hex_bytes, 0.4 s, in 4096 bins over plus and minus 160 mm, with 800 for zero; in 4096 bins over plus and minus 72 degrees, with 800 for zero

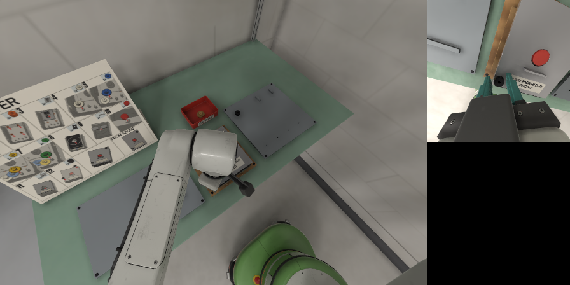R 5 483 109, 0 100 1, 45 0 90, 33. Base. Head -34 64. Camera 542, 0 90 44, 100 0 0

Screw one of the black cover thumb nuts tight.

7FD8027FC8028016D8A6A800800800800800
